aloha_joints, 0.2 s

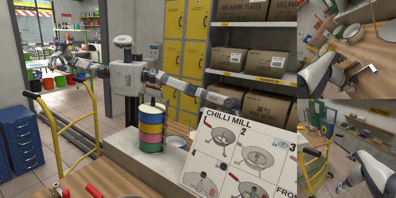R joints 72 106 -31 119 114 -70 31, 384 -384 366, 20 36 -91, 98 -4 20, 96, tips 15 -12 123, 21 106 124, 4 106 125, -13 107 122, -28 104 102. L joints 59 70 -36 31 74 -57 -16, 500 820 54, 0 0 -100, -85 -52 0, 96, tips 15 9 124, 21 -103 125, 4 -102 125, -13 -103 121, -28 -101 104. Torso joints 614. Base. Camera 1512 574 638, -91 -24 -34, -27 96 2
[1.025, 1.219, -0.636, 0.535, 1.291, -0.991, -0.280, 1.00, 0.015, 0.009, 0.124, 0.021, -0.103, 0.125, 0.004, -0.102, 0.125, -0.013, -0.103, 0.121, -0.028, -0.101, 0.104, 1.259, 1.853, -0.541, 2.073, 1.998, -1.227, 0.542, 1.00, 0.015, -0.012, 0.123, 0.021, 0.106, 0.124, 0.004, 0.106, 0.125, -0.013, 0.107, 0.122, -0.028, 0.104, 0.102, 0.614, 0.000, 0.000, 0.000]

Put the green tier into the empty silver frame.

[0.997, 1.213, -0.628, 0.527, 1.306, -0.971, -0.288, 1.00, 0.015, 0.009, 0.124, 0.021, -0.103, 0.125, 0.004, -0.103, 0.125, -0.013, -0.103, 0.121, -0.028, -0.101, 0.104, 1.258, 1.851, -0.539, 2.073, 1.998, -1.228, 0.543, 1.00, 0.015, -0.012, 0.123, 0.021, 0.106, 0.124, 0.004, 0.106, 0.125, -0.013, 0.107, 0.122, -0.028, 0.104, 0.102, 0.614, 0.000, 0.000, 0.000]
